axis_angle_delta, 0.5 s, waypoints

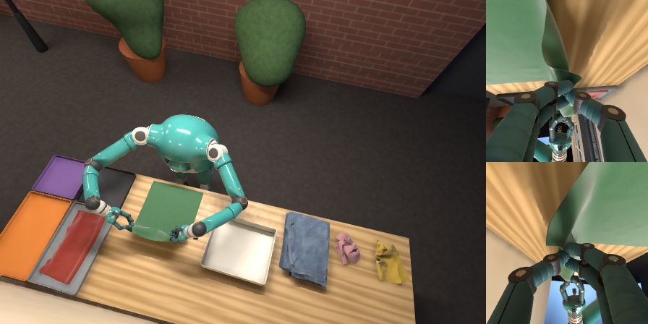R 575 -130 980, 13 66 -74, -99 3 -14, 0, tips 0 -6 145, 12 6 145, -12 4 146. L 575 123 981, 13 -67 -73, 99 3 15, 0, tips 0 6 145, 12 -1 145, -12 -3 147. Base. Camera 848 501 2483, -48 -6 -87, -23 97 5

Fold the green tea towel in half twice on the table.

right position: 0.0 0.0 0.0; rotation: -0.71 0.17 -0.68 0.1; thumb: 0.0 2.4 -1.6; index: 0.0 -1.9 -0.9; middle: 0.0 -1.9 -1.1
left position: 0.0 0.0 -0.1; rotation: 0.86 0.14 0.49 0.1; thumb: 0.0 -2.5 -1.5; index: 0.0 1.7 -1.0; middle: 0.0 2.2 -1.2
base: 0.0 0.0 0.0
